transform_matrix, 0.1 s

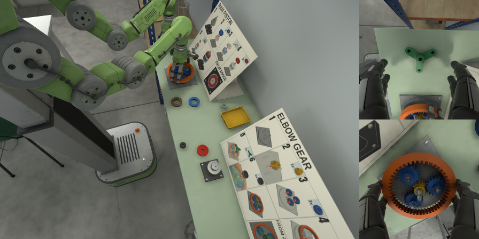R 509 96 42, -1 0 -100, -64 -77 0, 126, tips 19 -78 144, 18 78 144, -18 78 144, -18 -78 144. L 515 305 57, 0 0 -100, 100 -8 0, 126, tips 18 74 147, 18 -74 147, -18 -74 147, -18 74 147. Base. Camera 288 -534 727, 16 44 -88, 95 -32 1
right matrix: 0.771 -0.637 -0.005 0.509 -0.637 -0.771 0.001 0.096 -0.005 0.002 -1.000 0.042; gripper: 0.126; thumb: 0.019 -0.078 0.144; index: 0.018 0.078 0.144; middle: -0.018 0.078 0.144; ring: -0.018 -0.078 0.144
left matrix: 0.080 0.997 0.002 0.515 0.997 -0.080 0.000 0.305 0.000 0.002 -1.000 0.057; gripper: 0.126; thumb: 0.018 0.074 0.147; index: 0.018 -0.074 0.147; middle: -0.018 -0.074 0.147; ring: -0.018 0.074 0.147
base: 0.000 0.000 0.000

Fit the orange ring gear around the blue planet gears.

right matrix: 0.772 -0.635 -0.004 0.509 -0.635 -0.773 0.001 0.097 -0.004 0.001 -1.000 0.037; gripper: 0.125; thumb: 0.016 -0.051 0.151; index: 0.021 0.038 0.152; middle: -0.015 0.041 0.152; ring: -0.015 -0.038 0.152
left matrix: 0.080 0.997 0.002 0.515 0.997 -0.080 0.001 0.305 0.001 0.002 -1.000 0.057
